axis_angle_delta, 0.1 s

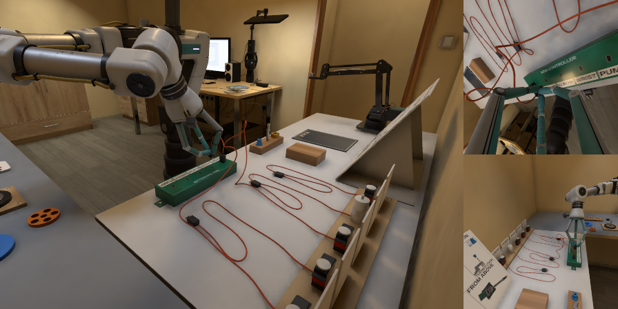R 370 -191 87, -3 51 -86, -88 -43 -22, 4, tips 0 -10 198, 0 1 197, -12 9 199. Camera 822 -641 358, -58 71 -40, 77 64 1

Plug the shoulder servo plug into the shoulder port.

position: 0.0 0.0 -0.7; rotation: 0.38 -0.75 0.54 0.6; gripper: 2.1; thumb: -0.2 2.4 -1.0; index: -1.0 -0.5 -0.4; middle: 2.7 -3.0 -1.8
